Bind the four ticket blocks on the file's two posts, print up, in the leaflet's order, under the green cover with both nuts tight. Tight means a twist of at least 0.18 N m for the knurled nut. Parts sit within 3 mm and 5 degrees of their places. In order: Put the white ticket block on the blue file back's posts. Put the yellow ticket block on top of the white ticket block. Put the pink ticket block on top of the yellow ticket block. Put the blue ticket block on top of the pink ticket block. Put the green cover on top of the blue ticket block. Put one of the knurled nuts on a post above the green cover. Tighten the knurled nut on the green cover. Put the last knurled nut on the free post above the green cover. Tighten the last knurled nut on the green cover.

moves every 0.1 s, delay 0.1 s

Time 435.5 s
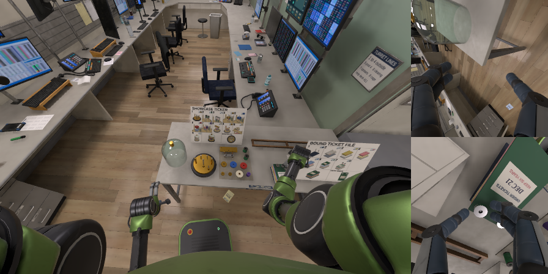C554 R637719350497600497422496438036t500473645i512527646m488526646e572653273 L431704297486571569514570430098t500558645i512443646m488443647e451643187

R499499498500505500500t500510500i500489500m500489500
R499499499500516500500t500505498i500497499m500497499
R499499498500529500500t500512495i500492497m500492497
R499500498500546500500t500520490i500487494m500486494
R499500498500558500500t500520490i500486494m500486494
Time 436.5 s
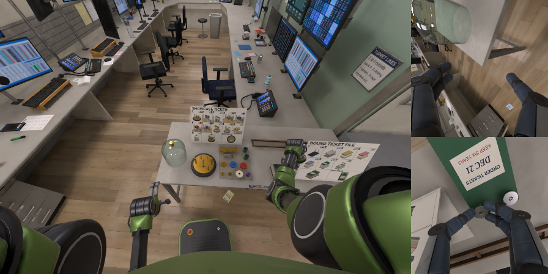C554 R637720349495600503411494545014t500484644i512516645m488516645e576648283 L431704297486571569514570430098t500558645i512443646m488443647e451643187

R498498499499570501500
R498498499498569501500
R497498499499569501500
R498498499499569501500
R498498500499570501500
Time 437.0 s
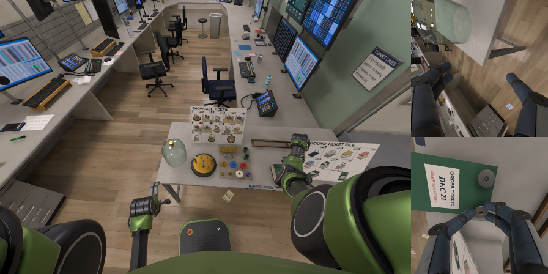C554 R637720349500600506488494599014t500484644i512516645m488516645e586638295 L431704297486571569514570430098t500558645i512443646m488443647e451643187

R498498500499570501500
R498498500499570501500
R498498500500570501500
R499498501501570501500
R499498501501570501500
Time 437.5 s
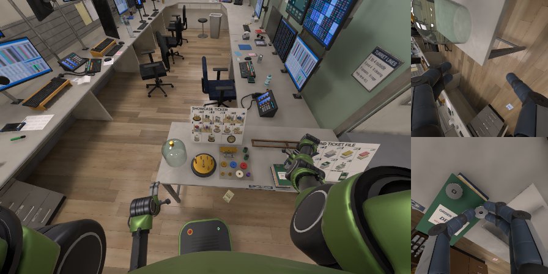C554 R636720349504600503576495565014t500484644i512516645m488516645e594631298 L431704297486571569514570430098t500558645i512443646m488443647e451643187

R499498501501570501500
R500499501501570501500
R500499501501570501500
R500499500501570501500
R500498500502566501500
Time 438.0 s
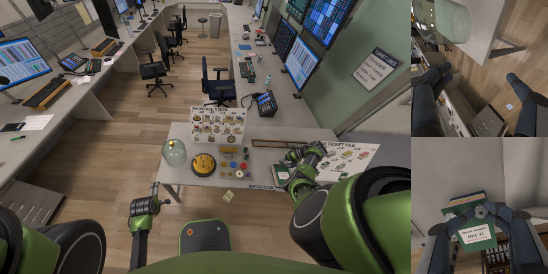C554 R636720349505600498596495473014t500484644i512516645m488516645e592639288 L431704297486571569514570430098t500558645i512443646m488443647e451643187

R500498500502548501500
R499498499502527500500
hold
hold
hold
